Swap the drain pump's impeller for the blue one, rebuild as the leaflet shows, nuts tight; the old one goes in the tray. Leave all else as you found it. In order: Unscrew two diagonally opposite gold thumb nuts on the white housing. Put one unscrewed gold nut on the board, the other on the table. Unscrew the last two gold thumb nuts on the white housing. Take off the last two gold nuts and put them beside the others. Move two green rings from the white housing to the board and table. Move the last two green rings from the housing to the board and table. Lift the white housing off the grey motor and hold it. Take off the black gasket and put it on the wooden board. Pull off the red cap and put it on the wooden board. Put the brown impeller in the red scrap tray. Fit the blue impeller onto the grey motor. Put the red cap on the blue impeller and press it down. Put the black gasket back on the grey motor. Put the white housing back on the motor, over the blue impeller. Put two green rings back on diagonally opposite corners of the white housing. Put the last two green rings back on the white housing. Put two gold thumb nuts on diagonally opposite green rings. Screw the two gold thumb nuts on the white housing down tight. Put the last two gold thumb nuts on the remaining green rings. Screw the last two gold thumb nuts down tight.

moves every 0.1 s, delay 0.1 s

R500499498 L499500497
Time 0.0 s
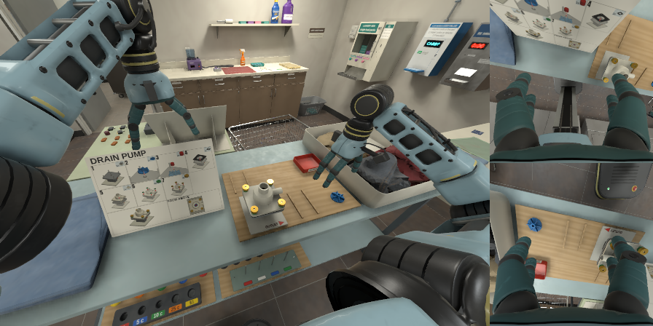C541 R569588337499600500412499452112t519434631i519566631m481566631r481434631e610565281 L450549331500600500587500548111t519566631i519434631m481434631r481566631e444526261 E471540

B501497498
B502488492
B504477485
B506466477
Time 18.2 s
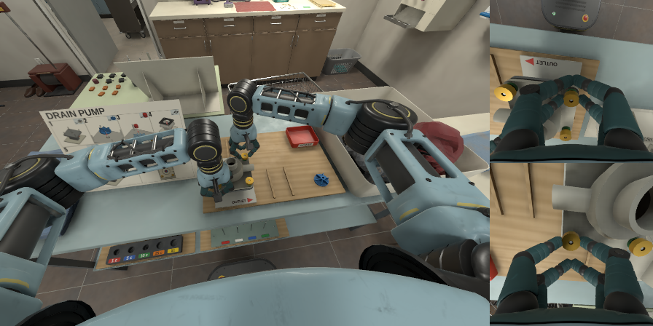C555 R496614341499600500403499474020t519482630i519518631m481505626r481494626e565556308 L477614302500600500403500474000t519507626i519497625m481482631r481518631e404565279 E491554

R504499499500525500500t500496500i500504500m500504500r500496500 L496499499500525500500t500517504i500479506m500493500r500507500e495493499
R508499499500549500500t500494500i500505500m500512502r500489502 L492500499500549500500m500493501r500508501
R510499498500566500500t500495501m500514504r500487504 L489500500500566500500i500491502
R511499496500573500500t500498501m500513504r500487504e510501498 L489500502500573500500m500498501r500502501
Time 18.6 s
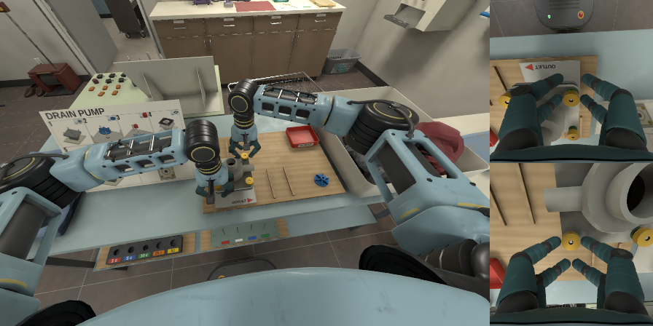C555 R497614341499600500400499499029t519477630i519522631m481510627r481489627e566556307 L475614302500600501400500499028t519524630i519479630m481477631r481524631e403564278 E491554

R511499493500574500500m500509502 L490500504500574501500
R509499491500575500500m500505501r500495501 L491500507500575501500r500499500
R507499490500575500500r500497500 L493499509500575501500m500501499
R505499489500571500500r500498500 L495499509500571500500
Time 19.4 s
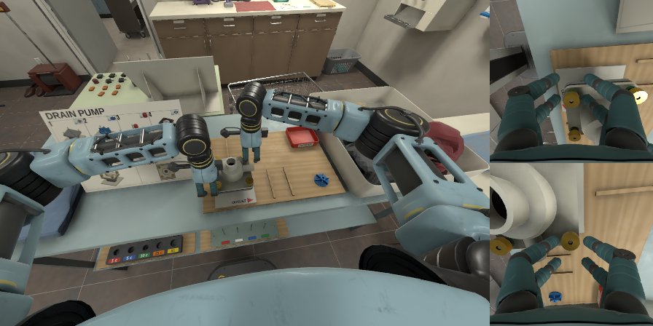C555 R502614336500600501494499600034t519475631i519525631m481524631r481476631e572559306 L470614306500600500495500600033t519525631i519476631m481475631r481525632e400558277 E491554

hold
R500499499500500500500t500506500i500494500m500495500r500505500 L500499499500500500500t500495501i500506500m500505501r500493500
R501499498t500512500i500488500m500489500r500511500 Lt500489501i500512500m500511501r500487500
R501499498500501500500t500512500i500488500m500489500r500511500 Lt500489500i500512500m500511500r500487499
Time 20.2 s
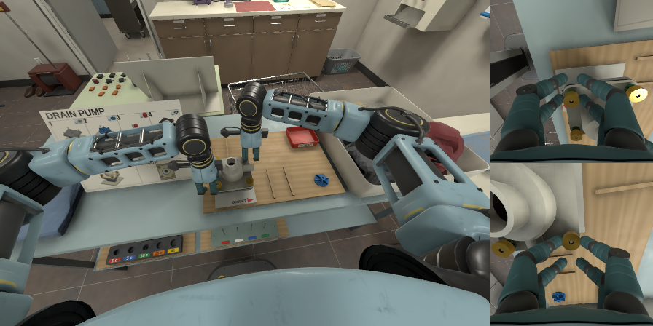C555 R502614336500600501496499600021t519481631i519518631m481512629r481488629e572559306 L470614307500600500496500600007t519513629i519490629m481481631r481519631e400558277 E491554

R500499502500475500500t500524488i500465479m500478486r500522486 L502498495500476500500t500485492i500521485m500536478
R499499506500451500500t500526487i500463477m500478486r500522486e495494502 L503498491500452500500t500488494i500518489
R497499509500434501500t500525488e492494503 L505498489500434500500i500517489
R494499509500427501500e490495503 L507498490500427500500
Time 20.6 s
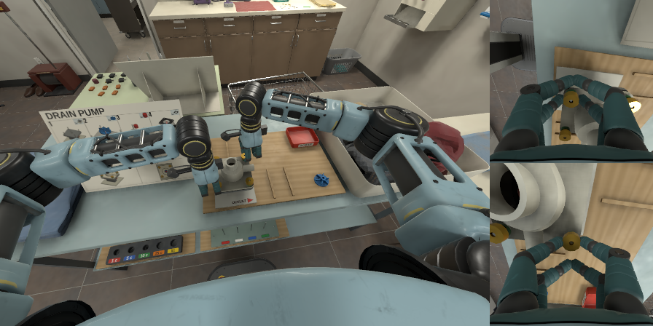C555 R502614337500600501462499593019t519482630i519518631m481505625r481495626e572558306 L471614305500600500463500593000t519508626i519498624m481482631r481518631e400559277 E491554

R492499507500426500500e488496503 L509498492500425500500
R490499505500425500500e487496503 L511498494500425500500
R488499503500425500500e486496503 L512499496500425500500
R488499501500429500500e488497502 L511499499501429499500
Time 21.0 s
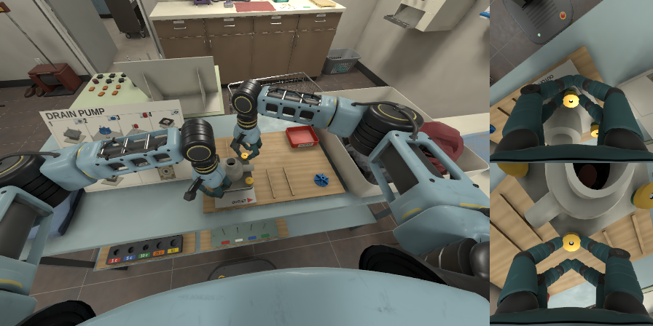C555 R499614340499600500405499530019t518482630i519518631m481505626r481495626e568556307 L474614302500600500405500530000t519508626i519498624m481482631r481517631e402562278 E491554

R491499499501450500500 L508499500501449499500
R495499499501474500500
R498499499500491500500 L501499500500491500500
hold
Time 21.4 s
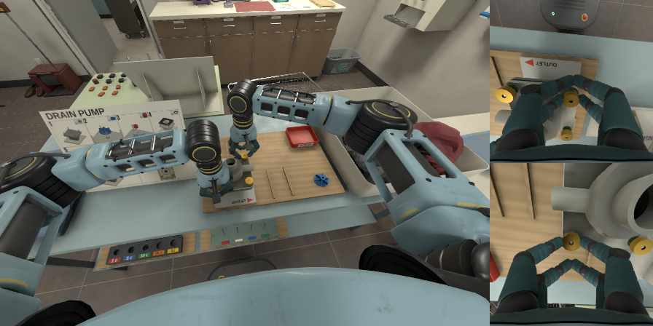C555 R496614341499600500403499475019t518482630i519518631m481505626r481495626e565556308 L476614301500600500403500475000t519508626i519498624m481482631r481517631e404564279 E491554

hold
hold
R499498500t500523490i499465480m500480488r500520488 L499499501500500499500r500464478
R498498500501501500500t500511496i500483493m500491495r500509495 Lt500492496i500512493m500531483r500469483
Rt500499500i500501500m500501500r500499500 Lt500503501i500497501m500515493r500485493
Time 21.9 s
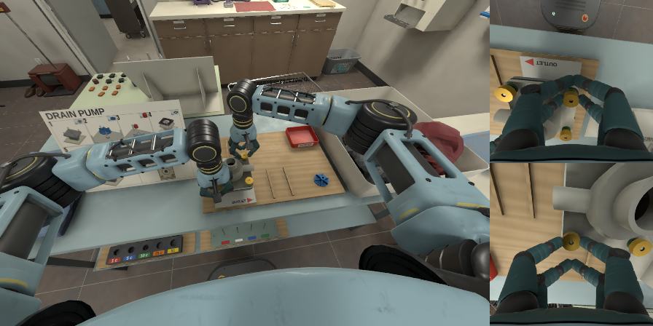C555 R496614341499600500403499474020t518482630i519518631m481505626r481495626e565556308 L476614302500600500403500474000t519508626i519498624m481482631r481517631e404564279 E491554

R499498500501505500500t500498500i500503500m500502500r500498500 L498499501501504500500t500514504i500481506m500498499r500503499
R503498500500526500500t500497500i500505500m500504500r500496500 L494499501501525500500t500516504i500478506m500493500r500507500
R507498499500550500500t500495500i500506500m500510502r500489502 L491499501501549500500i500481505m500493500r500508500
R510499497500567500500t500494500m500513503r500486503e507502499 L489500501500566500500m500494501
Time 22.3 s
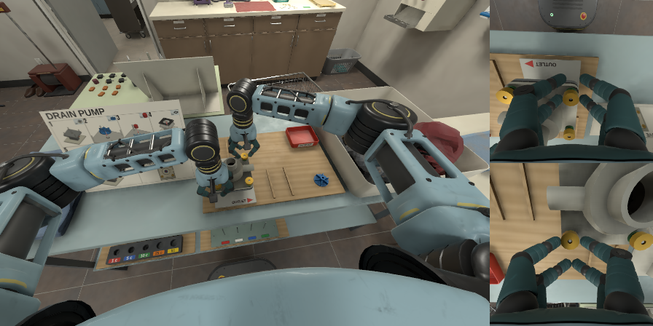C555 R497613341499600501401499490027t518478631i519521631m481509626r481492626e565556307 L475614302501600500401501489023t519522630i519482630m481478631r481522631e403564279 E491554

R510499494500573500500t500495500m500513504r500487504e510501498 L489500501500573500500m500498501r500503501
R510500492500575500500t500500501m500509503r500491503 L490500504500575500500r500500501
R509500491500575500500t500502500m500506502r500494502 L491499506501575500500m500501500r500499500
R508500490500575500500t500502500 L494498508501575500500
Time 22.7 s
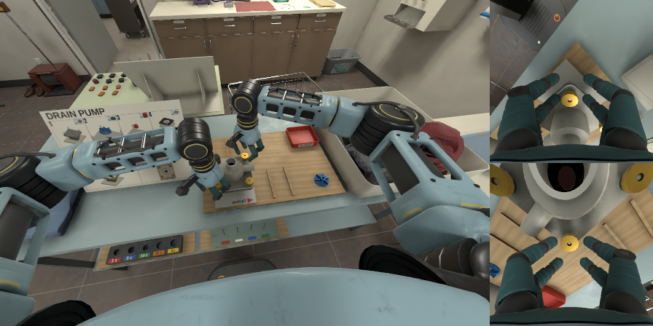C555 R500613339500600501427499569036t519473631i519525631m481522630r481478630e569556307 L472614304501600500427501568033t519525631i519475631m481474631r481526631e400561277 E491554

R506500489500571501500e508504498 L496498509501571500500e499491501
R503499491500550501500 L498499506501550501500
R502499495500526500500 L499499503501526501500
Rm500501500
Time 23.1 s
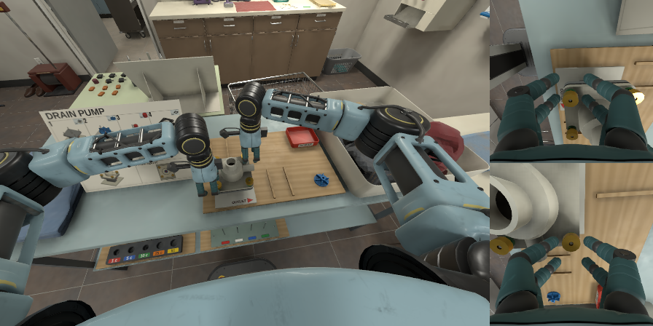C555 R501613336500600501493499600034t519475631i519525631m481524631r481476631e572558306 L470614307501600500492500600033t519525631i519475631m481475631r481525631e399559277 E491554

R500500499500502500500
L500500499500500500500
hold
Rt500505500i500494500m500494500r500506500 Lt500495500i500506500m500506500r500494500
R501500499500499500500t500512500i500488500m500488500r500512500 Lt500489500i500512500m500512500r500488500
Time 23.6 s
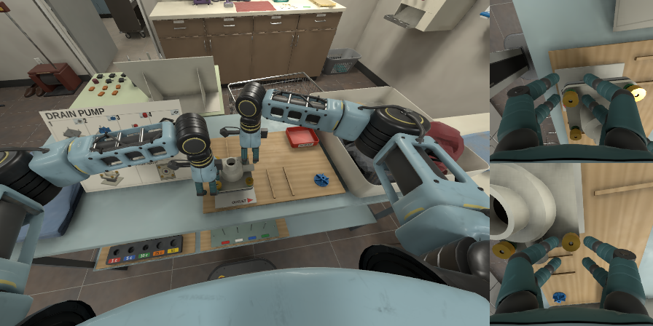C555 R501613336500600501497499600034t519475631i519525631m481525631r481476631e572558306 L470614307500600500496500600033t519525631i519475631m481475631r481525631e400558277 E491554

R502500499r500512500 L501500498t500489500i500512500m500512500
R502500499500499500500t500502499i500497499m500498499r500503499 Lt500498500i500503499m500503499r500498499
Rt500509495i500483492m500487493r500513493 Lt500496497i500511494m500515493r500487494
R501501499t500519490i500469483m500475485r500525485 L501500499t500488493i500522487m500528485r500473486
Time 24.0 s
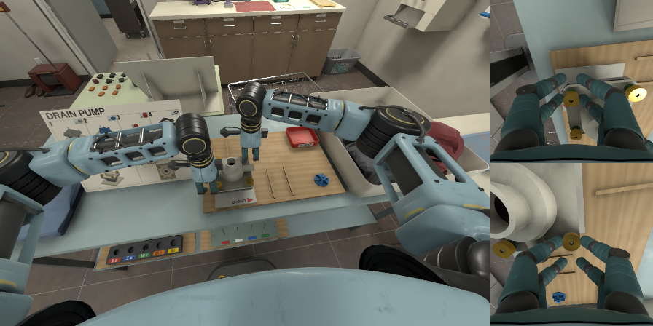C555 R502613336500600501496499600023t519481632i519520632m481515631r481486631e572558306 L470614307500600500496500600013t519515631i519485631m481481632r481520632e400558278 E491554

R501500500500496500500t500524488i500463478m500469481r500530480 L501499498500496500500t500481489i500530481m500536478r500464479
R500499502500475500500t500523489i500465479m500479486r500521486 L502499495500475500500t500486492i500522486
R499499506500451500500t500524489i500463479m500478487r500522486 L503499492500451500500t500489494i500516490
R497499508500433500500 L506498490500434500500
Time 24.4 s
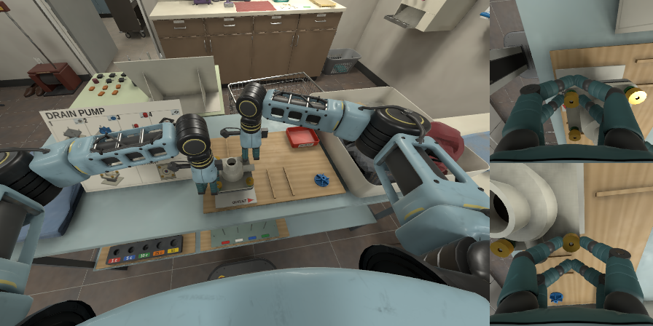C555 R502614336500600501488499599019t519482630i519518630m481505625r481495625e573558306 L471614306500600500488500599000t519508626i519498624m481482630r481518630e400559277 E491554

R495499509500427500500e489495503 L508498490500427500500e504505502
R493499508500426500500e489493503 L510498492500425500500
R492499507500425500500 L511499495500424500500
R490499505500425500500 L512499498500424500500
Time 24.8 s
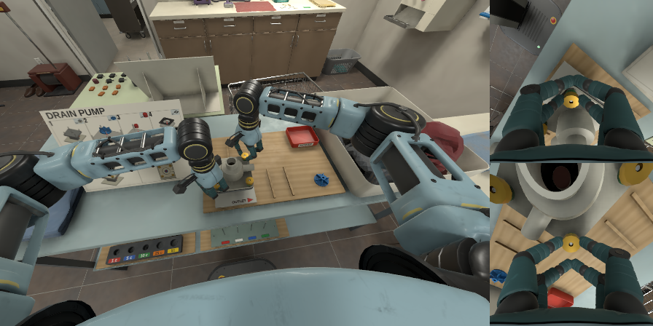C555 R500613339500600500419499559019t519482630i519517630m481505626r481495626e569557307 L472614303500600500420500560000t519508626i519498624m481482630r481518630e401561278 E491554

R490499503500429500500 L512499500500428500500
R493499502500450500500 L508499501500449499500
R496499501501474500500 L504499502500473499500
R498499501501491500500
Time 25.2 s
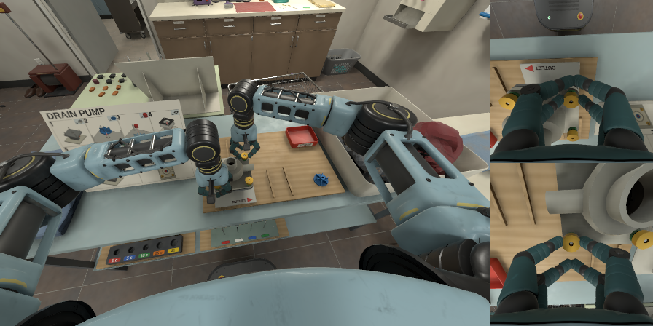C555 R497614341499600500402499482019t519482630i519518631m481505626r481495626e565556308 L476614302500600500402500483000t519508626i519498624m481482630r481517630e404564280 E491554

hold
L499499501
Rt499519492i500469484m500482489r500518489
R499499503500501500500t500508497i500487495m500493496r500507496 L499499502501499500500t500494497i500509495m500527486r500473486
R499499503500502500500t500499500i500501500m500501500r500499500 L498500503t500506502i500492503m500510496r500490496
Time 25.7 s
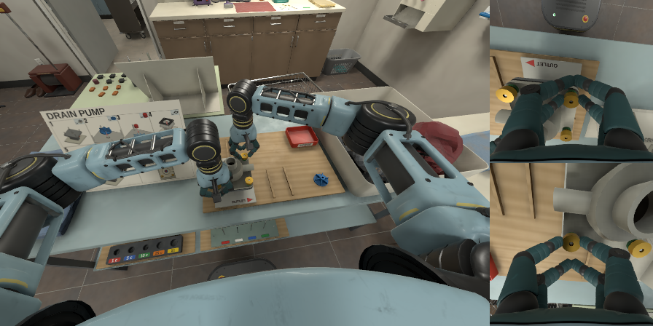C555 R496614341499600500404499473019t519482630i519518631m481505626r481495626e565556308 L476614302501600500403501475000t519508626i519498624m481482630r481518630e404564279 E491554

Rt500497500i500503500m500503500r500497500 L498500504501499501500t500515505i500479507m500495501r500505501
R500499502500504500500t500496500i500504500m500504500r500496500 L497500503501502501500t500515505i500478507m500493501r500507501
R503499502500523500500t499494501i500505500m500512503r500488503e502498500 L494500503501522501500t500511503m500493501r500508501
R507499500500547500500m500514504r500486504 L491500500500546500500m500495500
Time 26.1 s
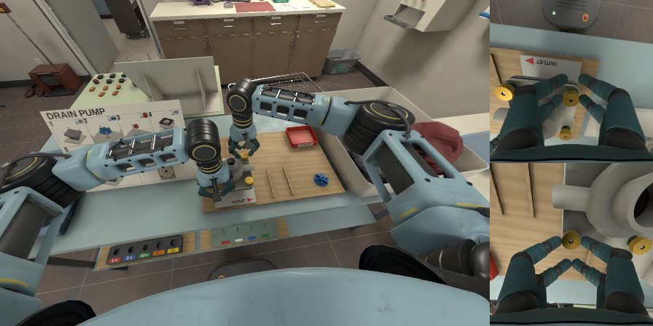C555 R496614341499600500403499475026t519479630i519521631m481508626r481492627e564556308 L476614302500600500403500474021t519520630i519483630m481478631r481521631e404564279 E491554

R511499497501565500500t499498501m500513504r500487504 L490499499500565500500m500498500r500502500
R512499494500573500500i500501500e511502498 L490499501500572500500
R511500493500574500500m500505501r500495501 L491499504500574501500m500501500
R509500492500575500500 L492500507500575501500e494488499
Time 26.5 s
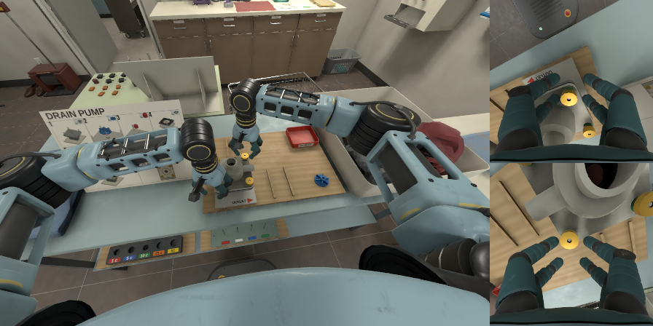C555 R499613341500600501408499539034t518475631i519525631m481522631r481478631e568557307 L473614303500600500407500538033t519525631i519476631m481474631r481526631e401562278 E491554

R507500490500575500500r500498500 L493499509500575501500
R505499488500572500500 L495499509500572500500
R503499490500553500500 L497499506500552500500
L499499503500529500500
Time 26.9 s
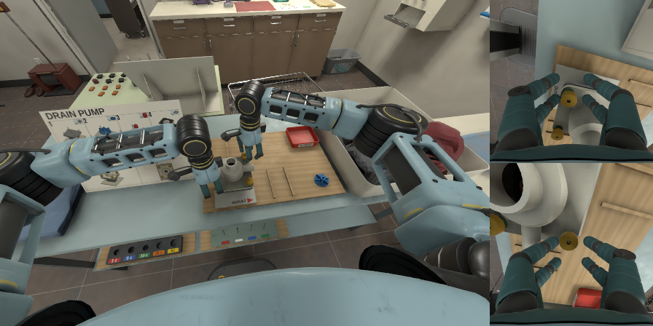C555 R501613338500600501472499596034t518475631i519525631m481524631r481476631e571558306 L470614306500600500471500596033t519525631i519476631m481475631r481526631e400559277 E491554

R501500498500510500500
R500500499
hold
Rt500505500i500496500m500496500r500504500 Lt500495500i500505500m500505500r500495500
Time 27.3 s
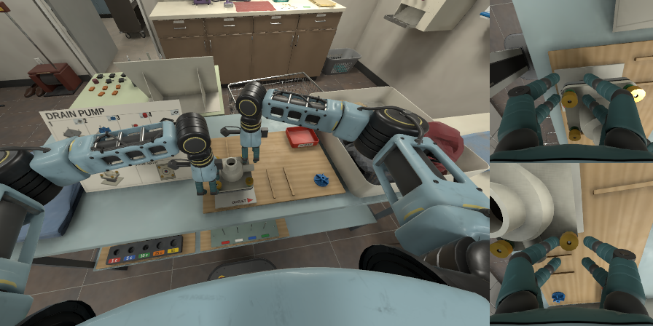C555 R502614337500600501497499600034t518475631i519525631m481524631r481475631e572559306 L470614307500600500496500600033t519525631i519476631m481475631r481526631e400558278 E491554

R501499497t500512500i500488500m500488500r500512500 L501500498501500500500t500488500i500513500m500513500r500488500
R501500496500499500500t500512500 L501500497t500488500m500513500r500488500
Rt500502499i500496499m500496499r500504499 L501499497t500498499i500503499m500504499r500498499
Rt500508495i500488494m500491495r500509495 Lt500496497i500510495m500514494r500488495
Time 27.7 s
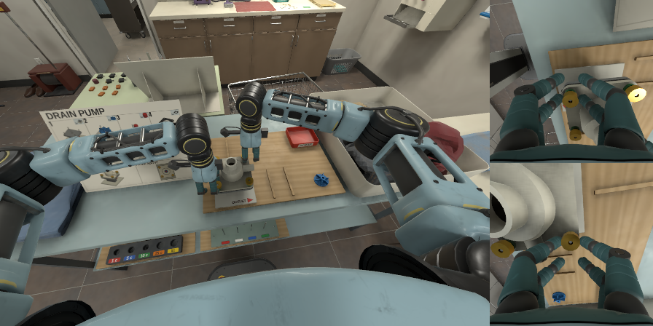C555 R502613336500600501497499600022t518481632i519519632m481516631r481484631e572559306 L470614307500600500496500600014t519515631i519485631m481480632r481519632e400558278 E491554

Rt500517491i500472485m500478487r500522487 Lt500488492i500521487m500527485r500474486
R501499499500497500500t500524488i500464479m500470481r500530481 L501500499500498500500t500480489i500531480m500536478r500464479
R500499502500478500500i500466480m500478486r500522486 L501499495500478500500i500523484
R499499505500454500500t500525489i500464479m500479487r500522487e495495502 L502499491500454500500t500488494i500517489
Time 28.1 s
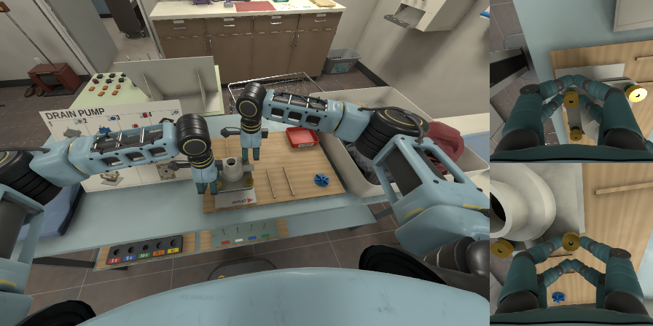C555 R502614336500600501495499600020t518482630i519518630m481505625r481495625e572559306 L470614307500600500495500600000t519508626i519497625m481482631r481518630e400558277 E491554

R497499508500435500500e492493503 L504499489500435500500i500517489
R494499508500427500500e490494503 L507499489500427500500
R492498507500425500500e488497503 L509499491500425499500
R491499505500425500500e488496503 L510499493500425499500
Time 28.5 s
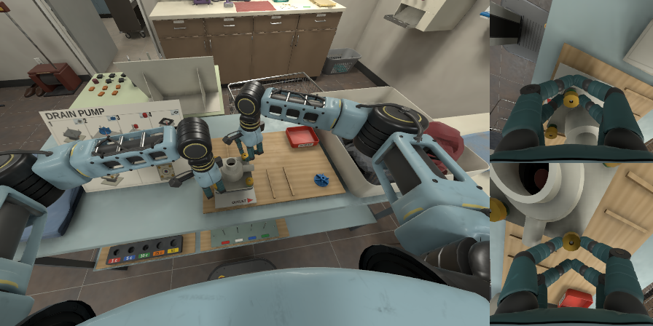C555 R501614339500600501436499577019t518483630i519518630m481505626r481495626e570557306 L471614303500600500437500577000t519508626i519498624m481482631r481518630e400560277 E491554

R489499503500425500500 L512499496500425499500
R489499501500428500500 L512499499500427500500
R492499500500447500500 L509499500500447500500
R496499499500471500500 L505499500501471500500
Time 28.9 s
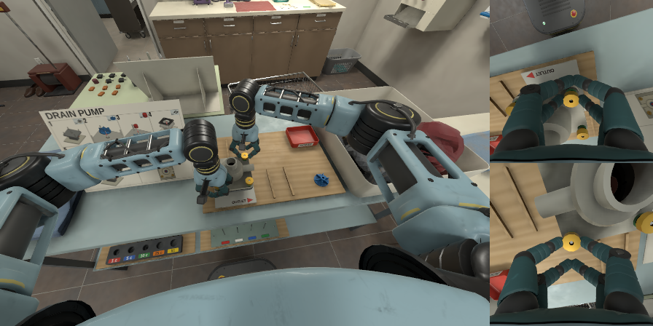C555 R498614341500600500400500499019t518483630i519518630m481505626r481495626e566556307 L475614301500600500400500499000t519508626i519498624m481482631r481518630e403563279 E491554

Ri500463478m500478486r500521486
hold
hold
R500498499t500522490i500466480m500480487r500519487 L499498500499500499500
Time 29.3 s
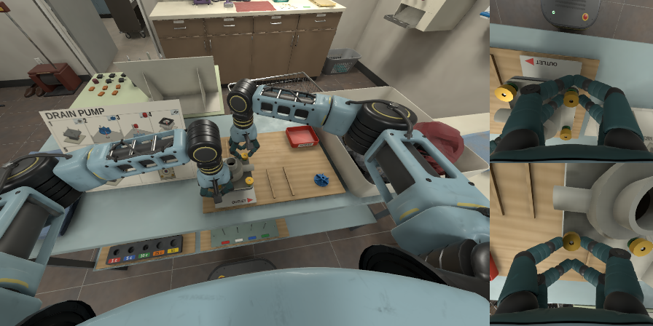C555 R497614341500600500403500474019t518483630i519518630m481505626r481495626e565556308 L477614301500600501403500474000t519508626i519498624m481482631r481518630e404564279 E491554

R499498500t500510496i500483493m500491495r500509495 Lt500492496i500512492m500530483r500471484
Rt500499500i500501500m500501500r500499500 Lt500503501i500497501m500514493r500486494
R500498500500504500500t500498500i500503500m500503500r500498500 L499499499500504500500t500514504i500481506m500497499r500503500
R504498499500525500500t500496500i500504500m500504500r500496500 L495498500500525500500t500516504i500478506m500493500r500507500e495493499
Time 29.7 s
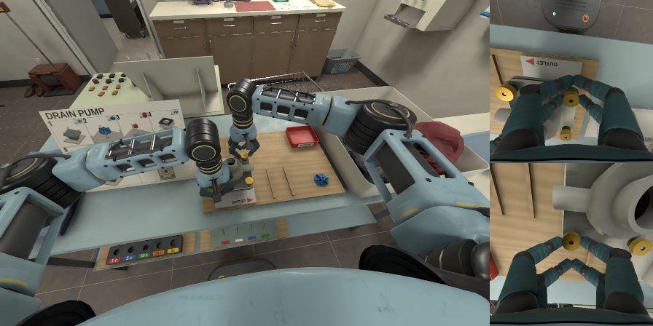C555 R496613341500600500403500475023t518481630i519520631m481507626r481494626e565556308 L476614302501600500403501474000t519510627i519496625m481481631r481518630e404565279 E491554

R508499499500549500500t500494500i500506500m500511502r500489502 L491498500500549500500m500493501r500508501e493490498
R510500497500566500500t500494500i500504500m500513503r500486503 L489498501500567500500i500490502e489490496
R511500495500573500500t500498501m500512504r500487504 L489499502501573500500t500502501m500498501r500502501e491491496
R510499493500575500500m500509503r500491503 L490500504501575500500e493492497
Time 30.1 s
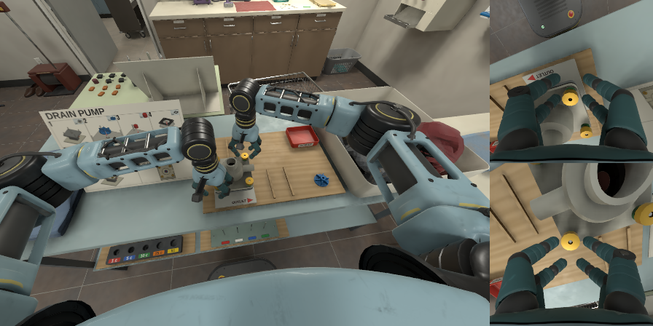C555 R499613340500600500405499530034t518474630i519525631m481517628r481483629e567556307 L473613302501600500405501530032t519524630i519476631m481475631r481526631e402562278 E491554

R509499491500575500500r500494502 L492500506501575500500r500499500e494491498
R507500490500575500500 L494500508500575500500
R505500489500571500500e507502498 L495499509500571500500
R503500492500550500500m500501500 L497499506500550500500
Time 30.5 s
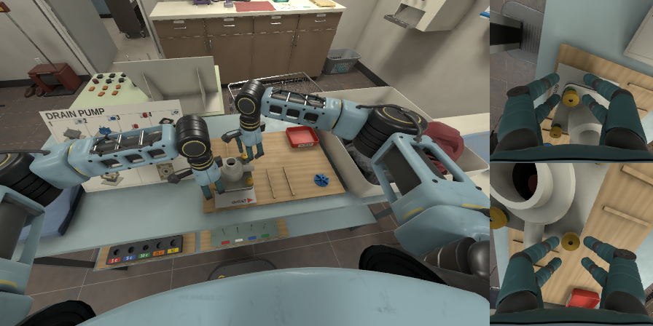C555 R501613338500600501464499593033t518475631i519525631m481524631r481476631e571558306 L471614305501600499464501593033t519525631i519475631m481475632r481525631e400559277 E491554

R501499495500526500500m500501500 L499499503501526500500
R500499497
hold
L500500499500500500500
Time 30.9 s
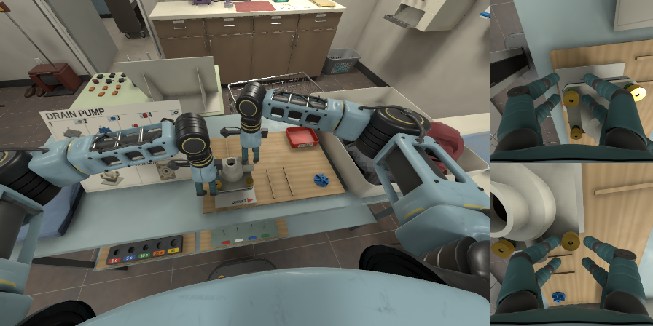C555 R502613336500600501496499600033t518475631i519525631m481524631r481476631e572558306 L470614307501600500496500600033t519525631i519475631m481475632r481525631e400558277 E491554

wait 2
R501500499t500506500i500495500m500495500r500506500 Lt500494500i500506500m500507499r500493500
Rt500512500i500489500m500489500r500512500 L501500499500499501500t500488500i500512500m500513499r500487500
Rt500512500i500489500m500489500r500512500 Lt500488500i500512500m500513500r500487500
R501500499t500502499i500495500m500495500r500502500 Lt500498499i500503499m500504499r500496498
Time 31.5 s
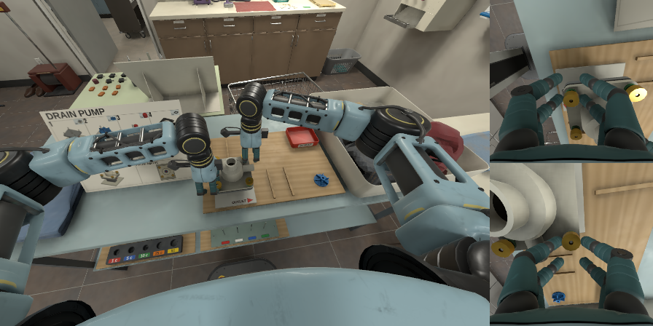C555 R502614336500600501496499600023t518481632i519520631m481518631r481482631e572558306 L470614307500600499496501600018t519517631i519482631m481480632r481519632e400558277 E491554

Rt500510495i500486494m500489495r500511494 L500501499t500495496i500511494m500515493r500484492
R501501501500496500500t500519490i500472485m500477487r500523486 L500501499500496500500t500487492i500522487m500528485r500471484
R500500504500475500500t500526486i500464478m500470480r500531479 L501501495500476500500t500480489i500530481m500537478r500463478
R498500507500451500500m500478485r500523485 L503500491501452500500t500486492i500521486r500464478
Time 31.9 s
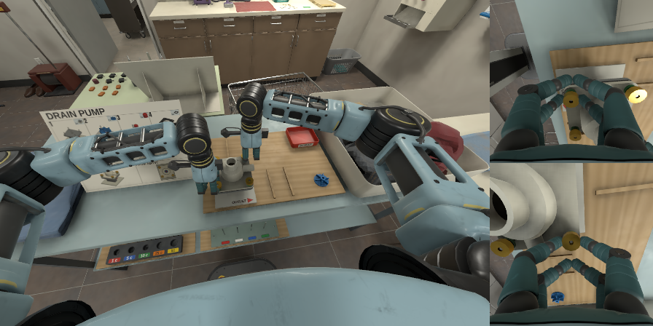C555 R502614336500600500493500600020t518482631i519518630m481506626r481495626e573558306 L470614307500600499493501600000t519508627i519496625m481481631r481518631e400558278 E491554

R496499509500434500500t500527487i500464479m500478486r500522486 L505500489500434500500i500517489
R493499509500427500500e489495503 L507500489500427500500
R491499507501426500500e489495503 L510500491500425500500
R490499505501425500500e489493503 L511500494500425500500
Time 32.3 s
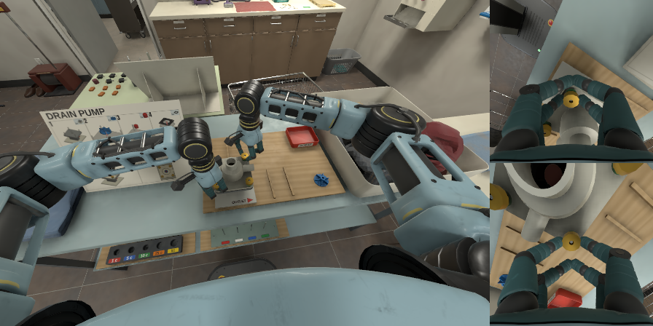C555 R501614339500600500426500568019t519483630i519518630m481506626r481495626e570558307 L472614303500600500426500568000t519507626i519497624m481482631r481517631e400561277 E491554

R489499503500425500500 L512500496500425500500e510507505
R489499501500429500500 L512500499500429500500e510506505
R493499500500450500500 L509500500500450500500
R496499499500474500500 L505500500500473500500
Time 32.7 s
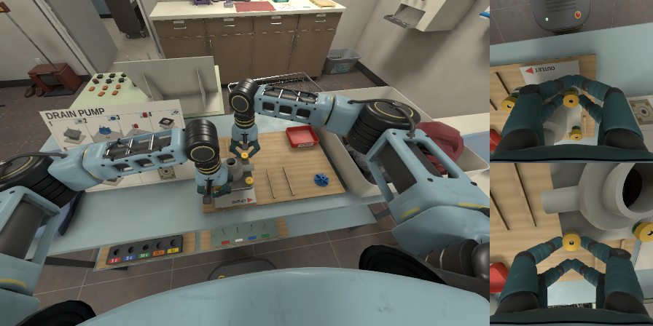C555 R497614341499600500401499488019t519483630i519518630m481506626r481496626e566555308 L476614302500600500401500488000t519507626i519497624m481482631r481517631e403563279 E491554

hold
hold
hold
Rt500522490i500468482m500481488r500519488 L499500501500501499500r500465479
Rt500510497i500485495m500492496r500508496 L498500501t500493497i500511494m500530484r500471484
